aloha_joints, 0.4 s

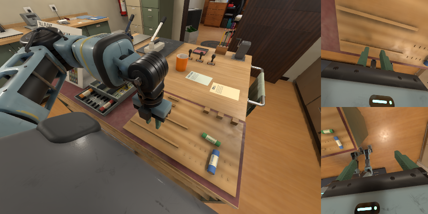R joints 25 127 36 126 137 -89 49, 322 -288 258, 0 0 -100, 0 -100 0, 110. L joints 128 48 -92 134 -82 89 86, 360 178 69, 0 0 -100, 1 -100 0, 32. Torso joints 386. Base. Head 32 49. Camera 188 41 406, 56 35 -75, 52 -85 0
[2.243, 0.845, -1.611, 2.345, -1.423, 1.559, 1.502, 0.29, 0.432, 2.214, 0.632, 2.202, 2.388, -1.556, 0.861, 1.00, 0.386, 0.000, 0.000, 0.000, 0.551, 0.850]

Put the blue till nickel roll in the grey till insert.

[2.260, 0.623, -1.601, 2.260, -1.403, 1.533, 1.637, 0.26, 0.444, 2.214, 0.637, 2.194, 2.396, -1.567, 0.859, 1.00, 0.382, 0.000, 0.000, 0.000, 0.549, 0.850]
